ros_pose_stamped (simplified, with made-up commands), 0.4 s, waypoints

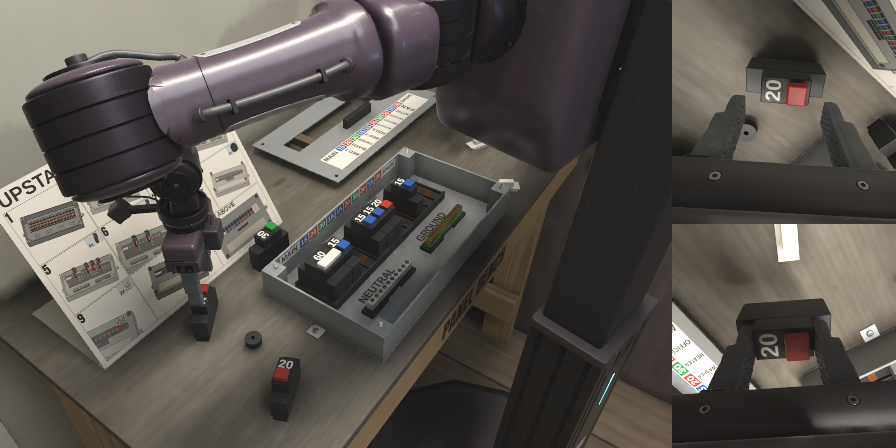R 369 -307 956, 0 0 -100, -95 32 0, 43. L 333 378 922, 0 -1 -100, 70 -71 0, 59. Base. Camera -269 659 1572, 55 -52 -65, -69 -72 -1
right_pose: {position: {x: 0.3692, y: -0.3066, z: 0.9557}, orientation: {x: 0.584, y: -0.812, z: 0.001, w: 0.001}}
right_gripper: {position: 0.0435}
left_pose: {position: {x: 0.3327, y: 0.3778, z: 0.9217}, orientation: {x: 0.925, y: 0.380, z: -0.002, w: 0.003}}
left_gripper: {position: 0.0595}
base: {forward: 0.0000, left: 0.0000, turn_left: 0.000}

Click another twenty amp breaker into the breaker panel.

right_pose: {position: {x: 0.3235, y: -0.1638, z: 0.9758}, orientation: {x: 0.688, y: -0.726, z: 0.000, w: 0.001}}
right_gripper: {position: 0.0338}
left_pose: {position: {x: 0.3331, y: 0.3784, z: 0.9213}, orientation: {x: 0.925, y: 0.380, z: -0.002, w: 0.002}}
base: {forward: 0.0000, left: 0.0001, turn_left: 0.000}
